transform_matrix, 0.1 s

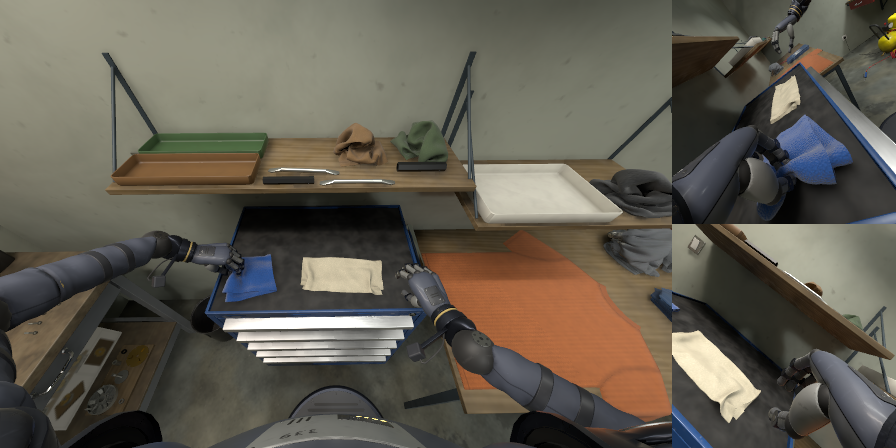R 410 -182 1080, 54 17 -83, 79 24 56, 32, tips 15 24 124, 21 70 126, 4 70 126, -13 70 122, -28 73 109. L 488 328 1003, 4 -21 -98, -18 96 -21, 8, tips 15 -36 124, 22 -59 126, 4 -59 126, -13 -53 122, -28 -54 109. Base. Head 0 49. Camera 129 1 1649, 66 0 -75, 0 -100 0
right matrix: -0.293 0.792 0.536 0.410 0.956 0.241 0.166 -0.182 0.002 0.561 -0.828 1.080; gripper: 0.032; thumb: 0.015 0.024 0.124; index: 0.021 0.070 0.126; middle: 0.004 0.070 0.126; ring: -0.013 0.070 0.122; little: -0.028 0.073 0.109
left matrix: -0.984 -0.175 0.041 0.488 -0.180 0.961 -0.209 0.328 -0.003 -0.213 -0.977 1.003; gripper: 0.008; thumb: 0.015 -0.036 0.124; index: 0.022 -0.059 0.126; middle: 0.004 -0.059 0.126; ring: -0.013 -0.053 0.122; little: -0.028 -0.054 0.109
base: 0.000 0.000 0.000
head: 0.001 0.849

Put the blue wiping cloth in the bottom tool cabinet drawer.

right matrix: -0.293 0.793 0.535 0.409 0.956 0.241 0.165 -0.183 0.002 0.560 -0.829 1.080; gripper: 0.031; index: 0.022 0.070 0.126; ring: -0.012 0.070 0.121
left matrix: -0.978 -0.205 0.047 0.487 -0.211 0.957 -0.199 0.319 -0.004 -0.204 -0.979 1.025; gripper: 0.000; thumb: 0.017 -0.057 0.116; index: 0.020 -0.046 0.121; middle: 0.004 -0.052 0.123
head: 0.001 0.848
